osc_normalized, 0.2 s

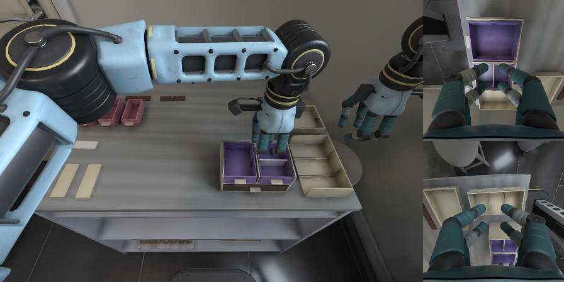R 435 -338 167, 0 1 -100, -100 4 1, 24, tips 19 -20 131, 19 20 131, -19 20 131, -19 -20 131. L 403 -124 154, -1 1 -100, 100 -1 -1, 16, tips 19 16 131, 19 -16 130, -19 -16 131, -19 16 131. Base. Head 0 53. Camera 128 -3 529, 60 0 -80, 0 -100 0

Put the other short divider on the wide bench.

[0.000, 0.000, 0.000, 0.000, 0.000, 0.000, 0.57, 0.000, 0.000, 0.000, 0.000, 0.000, 0.000, 0.000, 0.000, 0.000, 0.000, 0.000, 0.000, -0.001, -0.094, -0.033, 0.000, 0.000, 0.000, 0.71, 0.000, 0.000, 0.000, 0.000, 0.000, 0.000, 0.000, 0.000, 0.000, 0.000, 0.000, 0.000, 0.000, 0.000, 0.000, 0.000, 0.000]
